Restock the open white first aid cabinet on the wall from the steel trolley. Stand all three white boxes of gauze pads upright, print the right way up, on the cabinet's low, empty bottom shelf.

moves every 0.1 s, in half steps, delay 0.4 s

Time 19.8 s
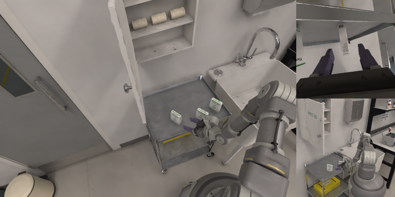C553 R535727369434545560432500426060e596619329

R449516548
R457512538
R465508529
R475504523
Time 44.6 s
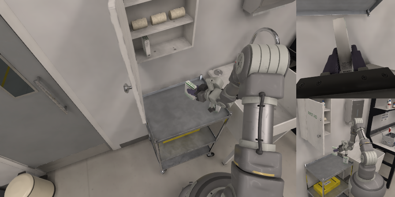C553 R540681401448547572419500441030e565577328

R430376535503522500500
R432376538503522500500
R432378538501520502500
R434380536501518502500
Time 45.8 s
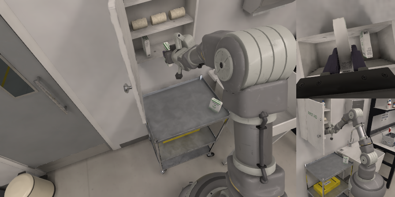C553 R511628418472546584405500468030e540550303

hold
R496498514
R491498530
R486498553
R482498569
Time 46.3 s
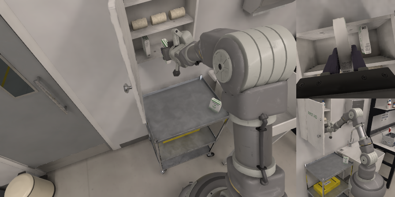C553 R509625419472546585405500469030e539549302

R478498577
R478498577
R479500572
R481502565
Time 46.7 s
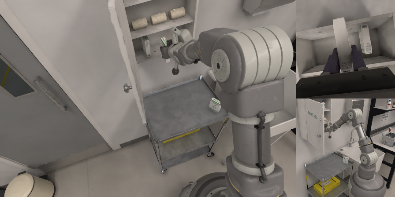C553 R508625423472546584405500469030e539551304

R484504560
R486506553
R489510543
R493514532
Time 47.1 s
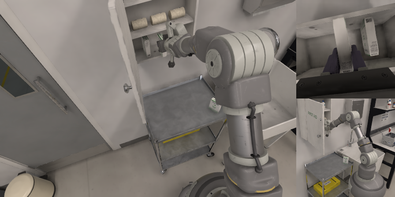C553 R505625435472546584405500469030e539558313

R497514521
R497514513
hold
hold
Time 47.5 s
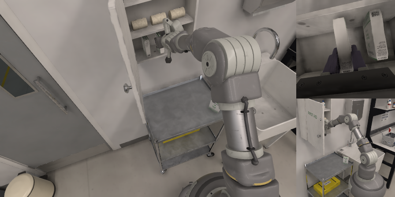C553 R502626444472546584405500469030e540564319

R500500500
hold
hold
R500500500500500500530
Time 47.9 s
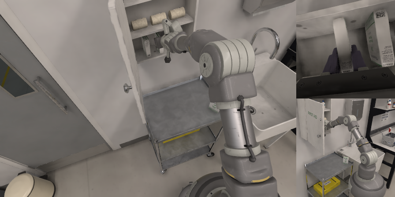C553 R502628446472546585405500469030e539568322

hold
hold
hold
hold
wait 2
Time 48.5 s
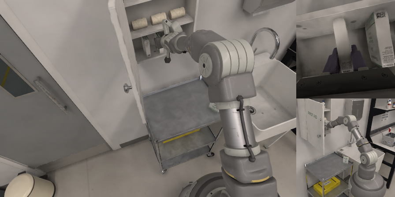C553 R501628446472545585405500469030e539568322

hold
R506500485
R510500468
R519500445
R527502426
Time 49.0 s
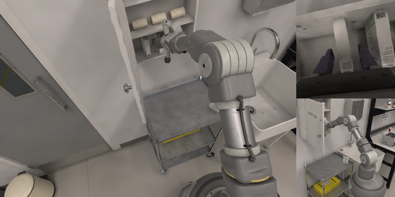C553 R501629447472546585405500469060e539568322

R539508408
R549518400499496498500
R568538403499494498500
R582558414499490498500
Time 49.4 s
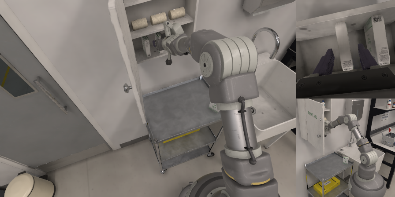C553 R503629441472545585405500469060e539565320

R591578428499486498500
R594590441499484498500
R597598451500484500500
R602600457498484501500
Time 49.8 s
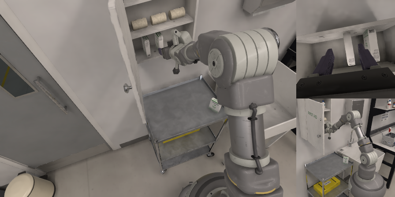C553 R511632427471545584405500467060e540556311

R609600459498484501500
R612598460498482501500
R613596458500482500500
R611598458500484500500
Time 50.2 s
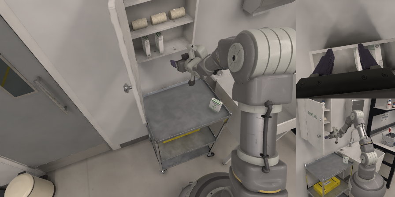C553 R526646418465545582408501460060e550556312

R609600459500484500500
R607604461498486501500
R607606461498486501500
R605606457498486501500
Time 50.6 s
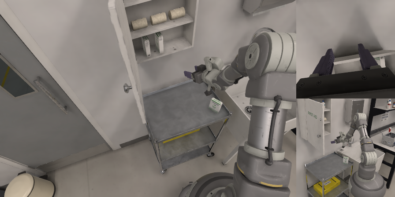C553 R543661412458545578412501452060e563563317

R605608455500484500500
R604608453500484500500
R604610456500486500500
R599610460500486500500
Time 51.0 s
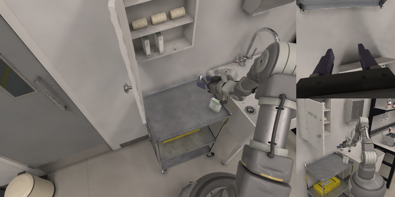C553 R558675407452546575416501446060e576574323

R596610459500486500500
R595612458500486500500
R594612456500488500500
R589612457500488500500
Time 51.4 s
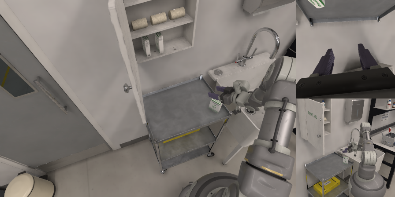C553 R577694399446545570421500439060e588589326

R580604462500490500500
R571592467500492500500
R555572475500494500500
R542552481
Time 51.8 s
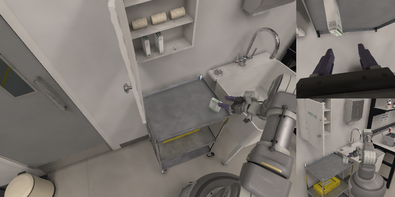C553 R592712393440545566426500433060e598607327

R524532488
hold
hold
hold
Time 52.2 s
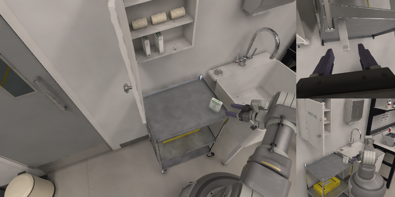C553 R602726388437545563430500429060e604626324

hold
R492502506
R481506515
R466510531
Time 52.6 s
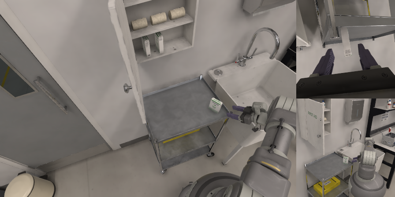C553 R605729387437545563430500429060e606631323

R453514544500502500500e479510515
R448514550
R447512552
R451510551
R459508547
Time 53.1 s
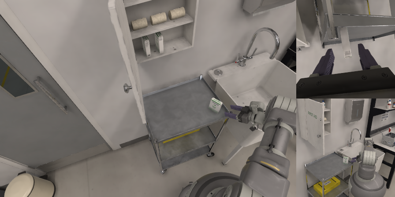C553 R602729389437545563430500429060e605631324

R465506539
R473502533
R478500523
R483500517
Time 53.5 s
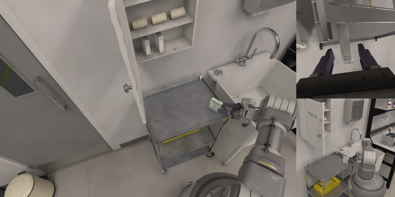C553 R594731397437545563429500429060e600634327

R489500509
R494500505
hold
hold
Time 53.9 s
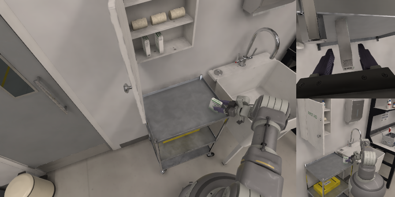C553 R589732403437545563429500430060e597636329

hold
R500500500500500500467
hold
hold
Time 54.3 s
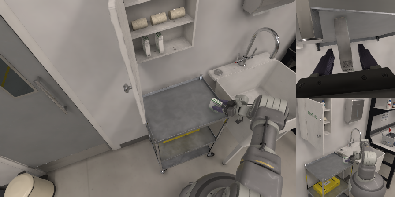C553 R588732404437545563429500430060e596636329

hold
hold
hold
hold
R499498498500500500496
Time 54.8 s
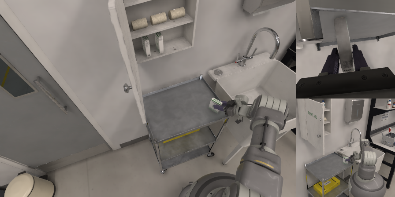C553 R588733404437545563429500430030e596636329

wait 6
R499486498
R497468500
R490440500500502500500
R481418505500504500500
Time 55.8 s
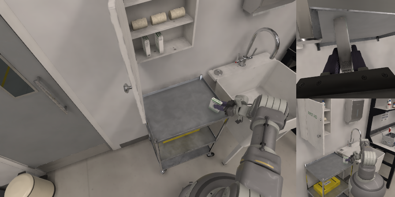C553 R588732404437545563429500430030e596636329

R468396511500508500500
R454384517500510500500e480376504
R439376524501512502500
R428372529501514502500
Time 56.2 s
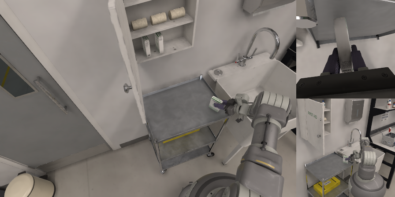C553 R587727404438545564428500430030e596631330

R420372529501516502500
R416374528501518502500
R418376526501518502500
R419378525500520500500
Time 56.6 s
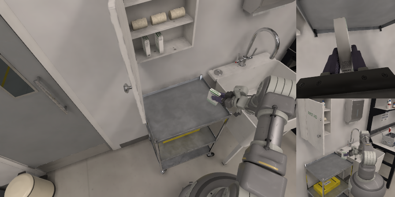C553 R580709407442545568424501435030e593613331

R422378525500520500500
R427376524500520500500
R429378525500518500500
R429378527498518501500
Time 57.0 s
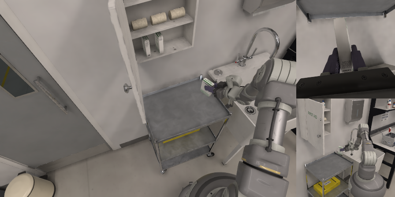C553 R568690412449544574418501443030e585593329

R426378530497518500500
R423376530499518498500
R421374527500518500500
R421376524500516500500
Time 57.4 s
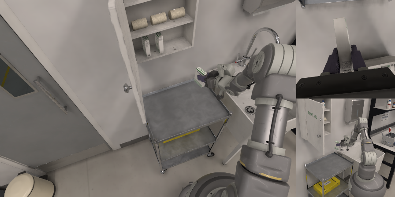C553 R557671416457544579412501452030e574576324

R422374518500514500500
R425376516500514500500
R431386510500512500500
R441402507
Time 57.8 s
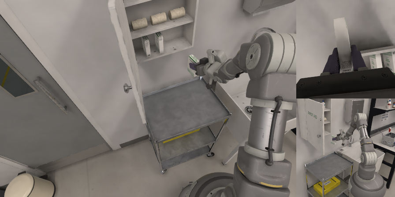C553 R546654420464545582409500459030e564563317

R455424506500506500500
R468444505
R481464505
hold
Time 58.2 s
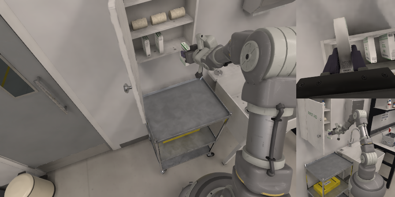C553 R533633423471545584406500467030e555554309

hold
hold
hold
R495500512
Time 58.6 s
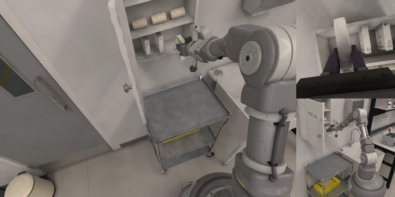C553 R528625424473545585405500469030e552551304

R490500529
R482500551
R479498569
R477496579
R477498582
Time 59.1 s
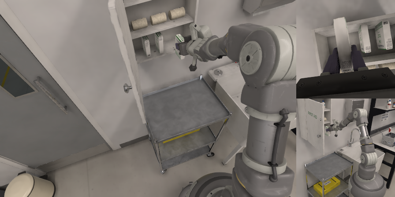C553 R528624424473545585405500469030e552551304

R480498579
R480498573
R484500565
R486502556
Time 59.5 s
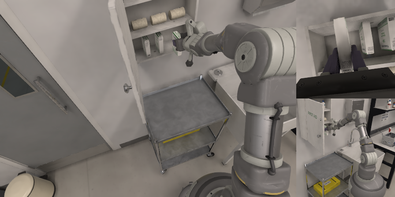C553 R524624433472546584405500469030e553556311

R487506544
R490512535
R493516524
R496516514
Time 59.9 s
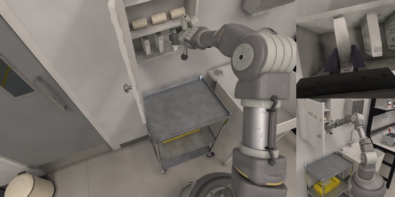C553 R521624445473546584405500469030e557565320

hold
hold
hold
R500500500
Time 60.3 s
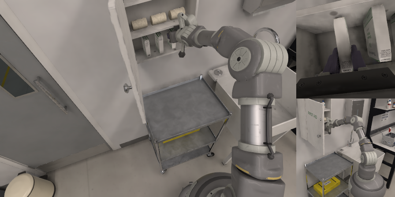C553 R519626452472546585405500469030e559572325

hold
hold
R502500499500500500534
hold
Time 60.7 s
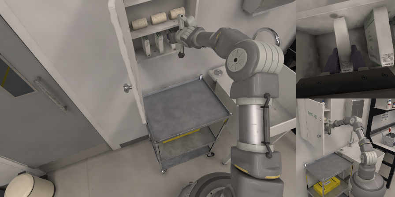C553 R519628453472545585405500469030e558573326

hold
R500498500
hold
hold
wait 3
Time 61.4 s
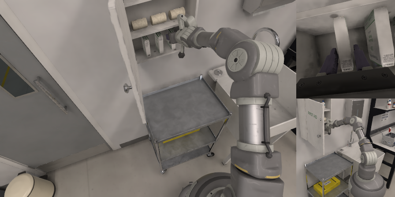C553 R519628453473545585405500469051e558573326

hold
R501500486
R506502469
R514502444
R523500421
R531500396
R537500379
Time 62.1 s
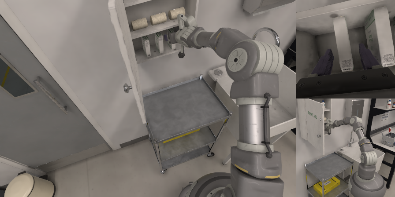C553 R519628453473545585405500469064e558573326

R540500376
R539500384
R533500408
R524500431
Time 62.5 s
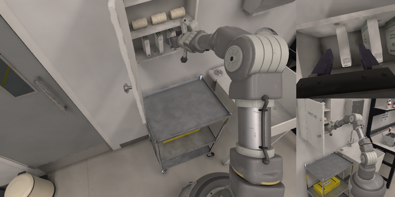C553 R521628442472545585405500469064e552563318

R515500459
hold
hold
R500502497
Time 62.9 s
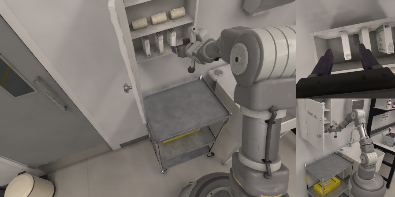C553 R527628424472545585405500469064e549552306

hold
hold
hold
hold
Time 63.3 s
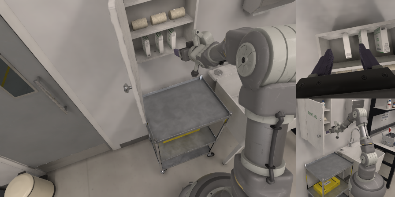C553 R529628419473545585405500469064e549549302

R499500498500500500530
hold
hold
R500498500
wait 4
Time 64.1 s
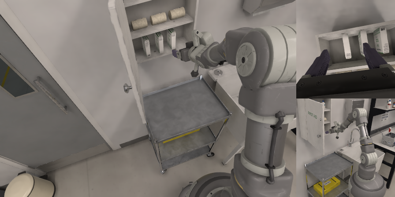C553 R529628419473545585405500469092e549549302

hold
hold
hold
hold
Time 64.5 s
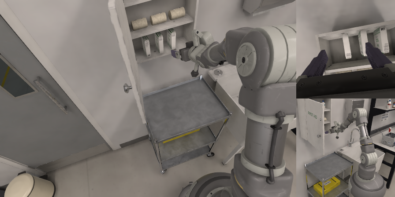C553 R529628419473545585405500469094e549549302

hold
hold
hold
hold
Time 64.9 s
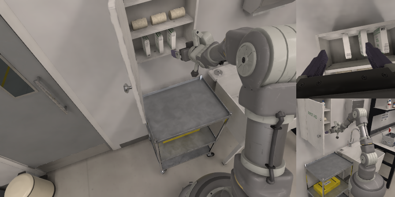C553 R529628419473545585405500469094e549549302

done
